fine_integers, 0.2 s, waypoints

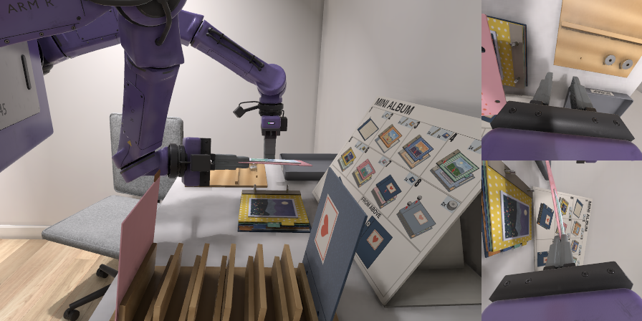R 509 33 145, 99 4 -11, 10 22 97, 1. L 644 236 86, 0 0 -100, 28 96 0, 36. Base. Camera 342 -581 348, 25 92 -30, 97 -26 0
50898,3312,14462,10974,14195,10250,101,64436,23565,8587,-4519,-31079,-62,3598,0,0,0

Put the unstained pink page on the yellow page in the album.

50918,2891,9472,10961,14208,10272,0,64390,23481,8617,-4525,-31047,-57,3598,-1,1,7
